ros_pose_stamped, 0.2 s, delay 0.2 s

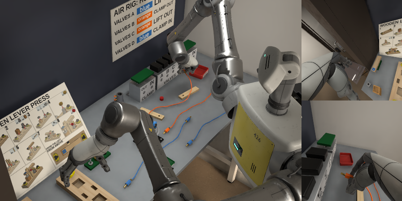R 25 -733 94, 8 -28 -96, -99 -15 -4, 1, tips 18 38 121, 19 61 123, 7 49 68, -11 47 60. L 674 -30 355, 0 0 -100, -100 0 0, 104, tips 9 10 133, 25 -112 135, 6 -113 135, -11 -113 131. Base. Camera 775 745 1276, -28 -72 -64, -94 34 3
right_pose: {position: {x: 0.0249, y: -0.7326, z: 0.0939}, orientation: {x: 0.748, y: -0.647, z: 0.125, w: 0.080}}
right_gripper: {position: 0.0005}
right_thumb: {thumb_x: 0.0177, thumb_y: 0.0380, thumb_z: 0.1212}
right_index: {index_x: 0.0190, index_y: 0.0609, index_z: 0.1232}
right_middle: {middle_x: 0.0069, middle_y: 0.0486, middle_z: 0.0677}
right_ring: {ring_x: -0.0106, ring_y: 0.0467, ring_z: 0.0602}
left_pose: {position: {x: 0.6737, y: -0.0305, z: 0.3550}, orientation: {x: -0.707, y: 0.707, z: 0.002, w: 0.000}}
left_gripper: {position: 0.1037}
left_thumb: {thumb_x: 0.0088, thumb_y: 0.0099, thumb_z: 0.1331}
left_index: {index_x: 0.0249, index_y: -0.1125, index_z: 0.1348}
left_middle: {middle_x: 0.0065, middle_y: -0.1125, middle_z: 0.1353}
left_ring: {ring_x: -0.0114, ring_y: -0.1132, ring_z: 0.1313}
base: {forward: 0.0000, left: 0.0000, turn_left: 0.000}

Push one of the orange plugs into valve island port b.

right_pose: {position: {x: 0.0523, y: -0.7260, z: 0.0668}, orientation: {x: 0.846, y: -0.512, z: 0.140, w: 0.054}}
right_gripper: {position: 0.0000}
right_thumb: {thumb_x: 0.0192, thumb_y: 0.0600, thumb_z: 0.1121}
right_index: {index_x: 0.0240, index_y: 0.0394, index_z: 0.1097}
right_middle: {middle_x: 0.0069, middle_y: 0.0482, middle_z: 0.0680}
right_ring: {ring_x: -0.0106, ring_y: 0.0461, ring_z: 0.0606}
left_pose: {position: {x: 0.6738, y: -0.0304, z: 0.3548}, orientation: {x: -0.707, y: 0.707, z: 0.001, w: 0.000}}
base: {forward: 0.0000, left: -0.0001, turn_left: 0.001}
